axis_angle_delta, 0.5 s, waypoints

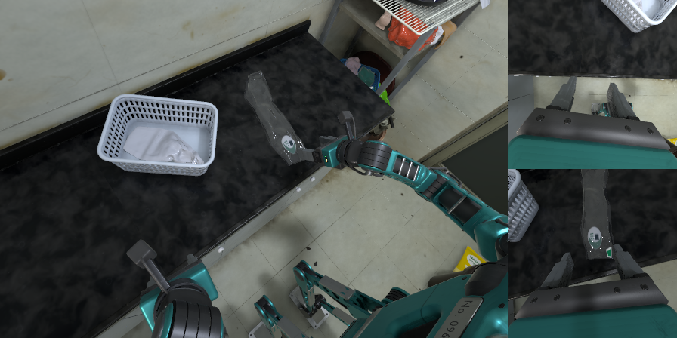R 496 -213 132, 64 -7 -77, -10 -99 0, 75. L 427 268 238, 42 -6 -91, -14 -99 0, 58. Camera 356 242 756, 26 -38 -89, -62 -77 15

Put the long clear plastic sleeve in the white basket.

right position: 5.4 -1.7 -10.1; rotation: 0.02 -0.08 1.00 2.9; gripper: 7.0
left position: 0.0 0.0 0.0
